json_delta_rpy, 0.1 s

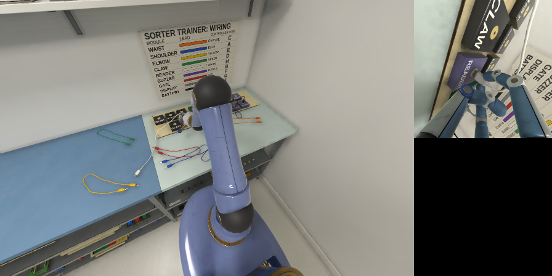R 667 -57 54, 84 -1 -54, 54 -6 84, 21, tips 0 27 99, 14 1 144, -14 3 145. Base. Camera 9 117 654, 57 -28 -77, -44 -90 0

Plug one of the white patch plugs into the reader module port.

{"arm": {"grip": 0.04, "thumb": {"thumb_x": 0.0, "thumb_y": 1.1, "thumb_z": 1.9}}}
